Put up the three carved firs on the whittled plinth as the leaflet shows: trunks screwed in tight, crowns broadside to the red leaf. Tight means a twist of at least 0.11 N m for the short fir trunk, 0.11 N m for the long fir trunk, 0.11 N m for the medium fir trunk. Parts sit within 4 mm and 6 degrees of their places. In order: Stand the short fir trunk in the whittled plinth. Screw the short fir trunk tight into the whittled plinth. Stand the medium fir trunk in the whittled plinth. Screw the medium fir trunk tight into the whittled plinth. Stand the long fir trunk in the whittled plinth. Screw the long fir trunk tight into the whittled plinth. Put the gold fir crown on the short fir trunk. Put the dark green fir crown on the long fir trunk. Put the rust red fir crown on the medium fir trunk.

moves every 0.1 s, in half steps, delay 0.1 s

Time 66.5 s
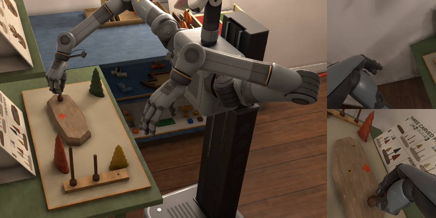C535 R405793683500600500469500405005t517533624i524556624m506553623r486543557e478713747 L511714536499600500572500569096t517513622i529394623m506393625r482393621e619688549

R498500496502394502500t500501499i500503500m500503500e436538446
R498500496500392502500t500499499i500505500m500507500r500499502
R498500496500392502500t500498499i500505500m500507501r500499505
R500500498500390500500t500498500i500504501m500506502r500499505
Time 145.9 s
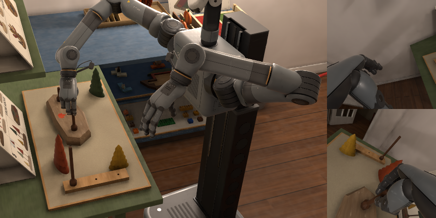C535 R428783634500600500510500400002t517535623i524556625m506550623r486542556e463706729 L512714536499600500572500569096t517513622i529394623m506393625r482393621e619688549

R500502498502408502500t499499500i500502500m500503500
R502502498500394500500t500498500i500502500m500503500
R502500498500392498500t500495500i501506500m500509501r500499502e461522417
R502500500502392500500t500494500m500511501r500499505
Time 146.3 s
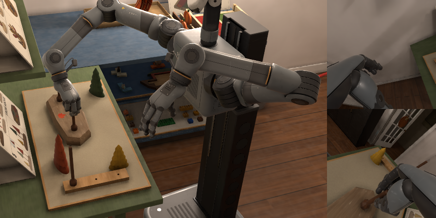C535 R428783634500600500575500434009t517532623i525560625m506555623r487542557e455712715 L511714536499600500572500569096t517513622i529394623m506393625r482393621e619688549

R502498502502394500500m500509501r500498507
R500498502502394500500t500499500r500498506
R498500500502392502500t500502500r500499505e489496412
R500500500502392502500t500502500r500500503
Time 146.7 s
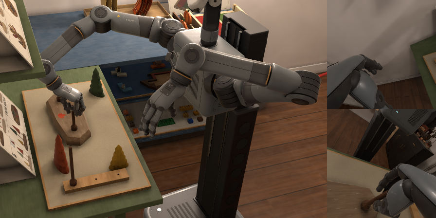C535 R428783634500600499600500509019t517528623i525564625m506564624r487540564e451713696 L511714536499600500572500569096t517513622i529394623m506393625r482393621e619688549

R500498502502392502500r500501502
R498498502502392502500
R498498502504392502500r500500501
R498500502504392502500e509462474
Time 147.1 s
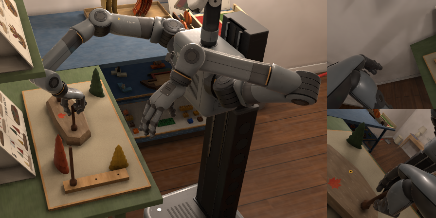C535 R428783634500600499561501579018t517530623i525564625m506564624r487540566e452710685 L511714536500600500572500569096t517513622i529394623m506393625r482393621e619689549

R498500502502390502500
R498498500500390502500
R496498500500392502500
R496498500502392502500
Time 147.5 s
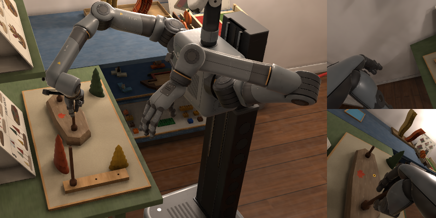C535 R427783634500600499483501599018t517530623i525564625m506564624r487540567e454701686 L511714535500600501572500569096t517513622i529394623m506393625r482393621e619689549

R498498500502392500500e513458540
R500498500500394500500
R500498498500394500500
R500498498500394500500
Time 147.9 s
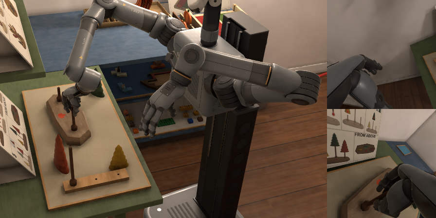C535 R427783634500600500416500554018t517530623i525564625m506564624r487540567e457693698 L511714535499600501572500569096t517513622i529394623m506393625r482393621e619688549

R500500500500394500500e525486587
R500500500498392500500
R502498498498396500500
R502498498498406500500
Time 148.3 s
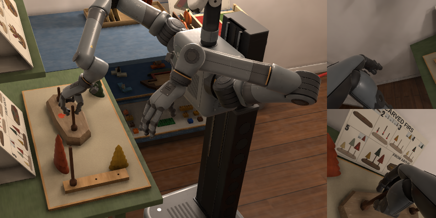C535 R427783634500600501403500477018t517530623i525564625m506564624r487540567e462692717 L511714536499600501572500569096t517513622i529394623m506393625r482393621e619689549

R502500500498416500500e526502553
R498500500498434500500
R496498498498466500500
hold
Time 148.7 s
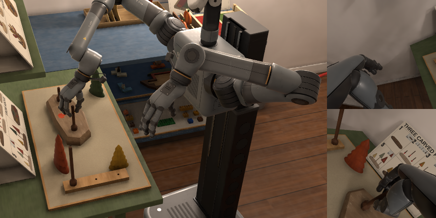C535 R427783634499600501425500434018t517530623i525564625m506564624r487540567e466693725 L511714536499600500572500569096t517513622i529394623m506393625r482393621e619688549

hold
hold
R500498502t500504500i500495500m500497500
Rm500496500
R500500502500504500500i499494500
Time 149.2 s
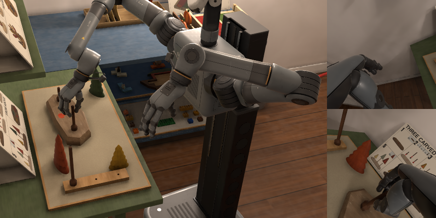C535 R427783634500600500425500434015t517531623i525562625m506563624r487540567e466693726 L511714536499600500572500569096t517513622i529394623m506393625r482393621e619688549

R500500502500506500500t500499500i499494499m500496500
R500500500498506500500i499494500m500496501
R500500500498510500500i500495500m500496500
R502500502500518498500i500501500m500495500
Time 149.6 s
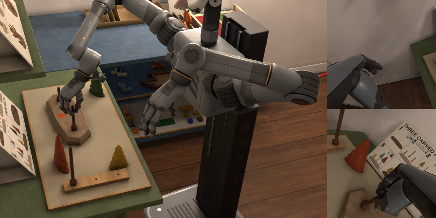C535 R427783634500600499422499438009t517531623i524556625m506558625r487540567e466693726 L511714536499600500572500569096t517513622i529394623m506393625r482393621e619688549

R502500502500530498500m500495500
R502500502502546500500i500501499m500495500
R500500502502560500500t501508498i499493498m500498498r500500499e484486455
R500500500500578500500t502515496i499488497m500496497r500500497
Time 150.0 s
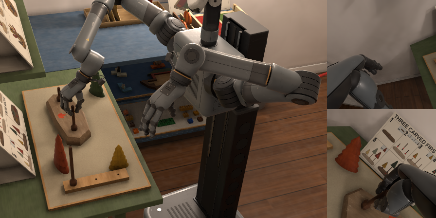C535 R427783634500600500407500462008t517531623i524558625m506553625r487540567e464691720 L511714536499600500572500569096t517513622i529394623m506393625r482393621e619689549

R500500500502594500500t502521493i499486495m500494495
R500500500502600500500t502518494r500500497e471496407
R500500502502602500500t503518493i499487495r500500497
R498500502502602498500m500496498r500500497
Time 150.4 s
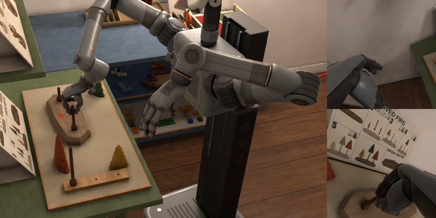C535 R427783634500600499405500531001t515535623i524555625m506550622r487540563e458691702 L511714535499600500572500569096t517513622i529394623m506393625r482393621e619689549

R498502502502602498500t505518494r500500497
R498502502500602500500i499487495r500500497e486524433
R498502502500602500500
R498502502500600498500m500497499r500501498
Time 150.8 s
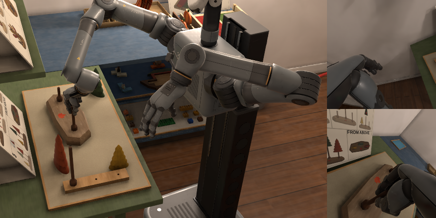C535 R428783634500600499454500589001t515535623i524554625m506550622r487540559e455697688 L511714535499600500572500569096t517513622i529394623m506393625r482393621e619688549

R498502502500600498500
R498502504500600498500
R498502504500602500500t505519493r500501499
R498502504500602500500
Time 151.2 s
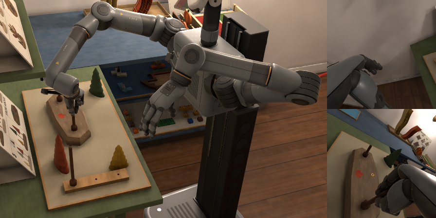C535 R428783634500600500528500596001t515535623i524554625m506550622r487541558e453706683 L511714535499600500572500569096t517513622i529394623m506393625r482393621e619688549

R498502504498602500500
R498502504498602500500i499486495m500498499r500501499e493524528
R498502504498602498500
R498502504498602500500
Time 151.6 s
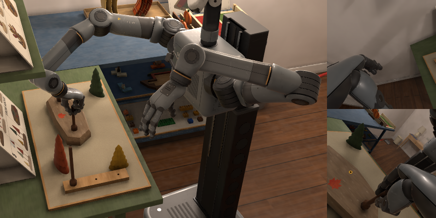C535 R428783634500600500587500549001t515535623i524555625m506550622r486542557e451711689 L511714535499600500572500569096t517513622i529394623m506393625r482393621e619689549

R498502504498602500500
R498502504498604500500
R498502504498604500500e515490587
R498502504498602500500
